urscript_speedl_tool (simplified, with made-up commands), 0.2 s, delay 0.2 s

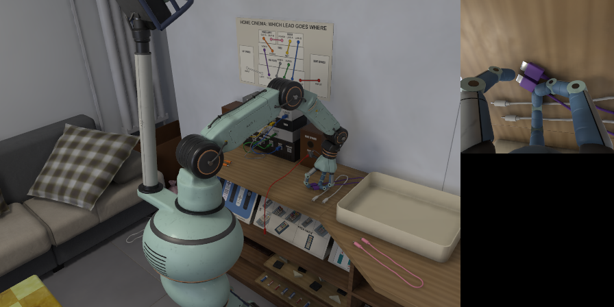R 317 917 1429, -24 97 -3, 96 24 11, 26, tips 0 -47 141, 5 2 130, -10 5 135. Base. Camera 923, -3 45 89, 100 7 0

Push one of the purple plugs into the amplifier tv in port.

speedl(in_tool([0.000, 0.000, 0.000, 0.00, 0.00, 0.00]), a=5)
rq_move(216)
set_thumb([0.000, -0.004, 0.005])
set_index([-0.014, 0.005, 0.006])
set_middle([0.013, -0.008, -0.014])
set_base([0.000, 0.000, 0.00])
